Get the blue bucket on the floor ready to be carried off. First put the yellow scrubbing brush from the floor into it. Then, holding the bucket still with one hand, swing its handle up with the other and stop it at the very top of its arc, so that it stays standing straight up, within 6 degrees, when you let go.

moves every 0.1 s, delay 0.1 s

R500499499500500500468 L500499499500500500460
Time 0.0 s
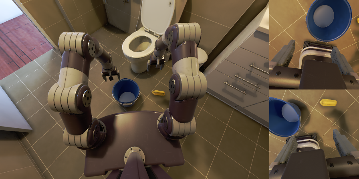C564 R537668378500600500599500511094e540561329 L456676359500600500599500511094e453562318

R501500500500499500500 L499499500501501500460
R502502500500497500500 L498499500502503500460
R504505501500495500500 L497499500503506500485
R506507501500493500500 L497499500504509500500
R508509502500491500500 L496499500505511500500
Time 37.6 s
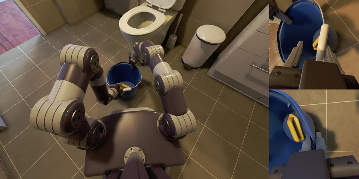C563 R495685401478597503554510584013e524591344 L478668342533570563509564424053e459558306

L500498502500500500497
L500499502
L500499502500500500497
hold
L500499500501500500497
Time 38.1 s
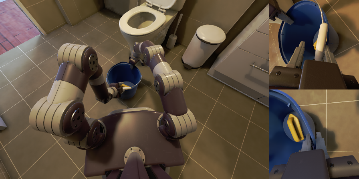C563 R495685401478597503554510584013e524591344 L478667343533570563509564424047e459557306

hold
R500499499 L501499500500500500497
hold
L500499501500500500497
hold
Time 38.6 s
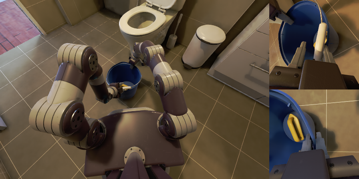C563 R495685401478597503554510584013e524591344 L478667343533570563509564424039e459557306

L500499501501500500497
hold
L501500501500500500497
hold
L500499501500500500497
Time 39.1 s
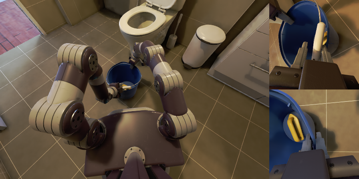C563 R495685401478597503554510584013e524591344 L478667343533570563509564424034e459557306

L500499500
L500499500501500500497
hold
L500499500500500500497
hold
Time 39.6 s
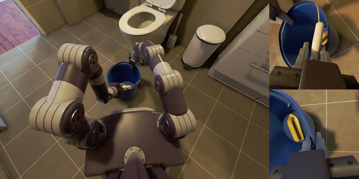C563 R495685401478597503554510584013e524591344 L478667343533570563509564424026e459557306

L500499500500500500497
hold
L500500500500500500497
hold
hold
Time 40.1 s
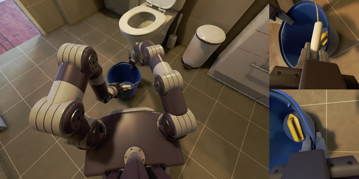C563 R495685401478597503554510584013e524591344 L478667343533570563509564424022e459558306

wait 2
L500498501
L500496502
L500493503
L500491504
L499489506
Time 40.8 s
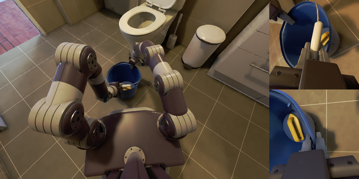C563 R495685401478597503554510584013e524591344 L478665344533570563509564424023e459555305

L499488507
L498488507
L498488508
L498489508
L499489509
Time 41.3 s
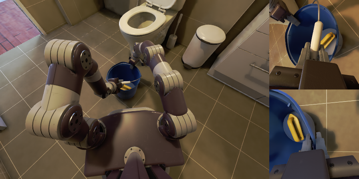C563 R495685401478597503554510584013e524590344 L478659348533570563509564424023e457550302

L499490510
L499490510
L499490510
L499490511
L499491511
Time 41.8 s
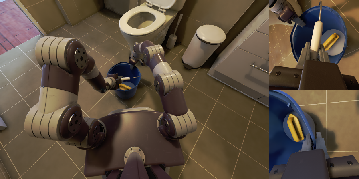C563 R495685401478597503554510584013e524590344 L477654354533570563509564424023e456547300

L499492511501500500500
L498492511
L498492511
L498493511
L498493511
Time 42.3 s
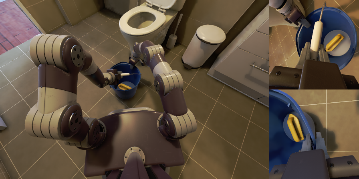C563 R495685401478597503554510584013e524590344 L476651360533570563509564424023e455545300

L499493512
L499494513
L499495513
L499496512
L499496512
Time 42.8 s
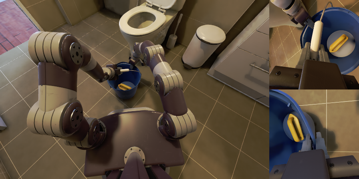C563 R495685401478597503554510584013e524591344 L475648367533570563509564424023e454545301

L499496513
L499496514
L499497513
L499498511
L500498508
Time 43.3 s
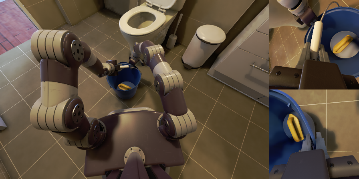C563 R495685401478597503554510584013e524590344 L475647373533570563509564424023e453545304

L500498506
L500499505
L500499503
hold
hold
L501499500500500500534
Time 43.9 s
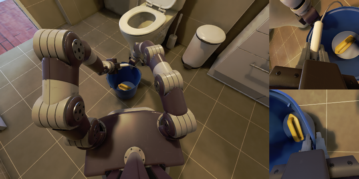C563 R495685401478597503553510584013e524590344 L475647375533570563509564424022e453546305

hold
hold
hold
hold
hold
L498496497
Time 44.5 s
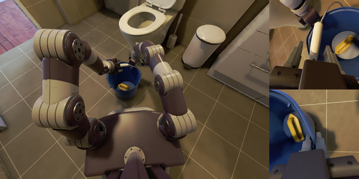C563 R495685401478597503554510584013e524590344 L475647375533570563509564424056e453546305

L496493493
L494489489
L493485487
L491481483
L489479481
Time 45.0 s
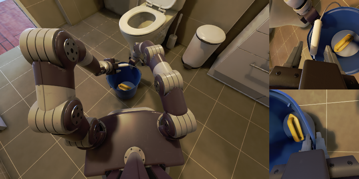C563 R495685401478597503554510584013e524591344 L471641370533570563509564424056e451540298

L487478481
L485480482500500500538
L479485485
L473490489
L470495492
